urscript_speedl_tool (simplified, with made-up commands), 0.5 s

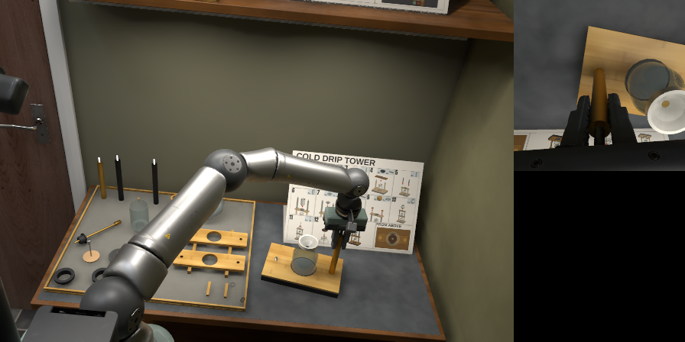R 317 982 1027, 0 100 1, -100 0 -3, 18. Base. Camera 1910, 5 59 81, 100 -8 0

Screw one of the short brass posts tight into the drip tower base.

speedl(in_tool([0.000, 0.000, -0.002, -0.01, 0.00, 1.44]), a=5)
rq_move(226)
set_base([0.000, 0.000, 0.000])
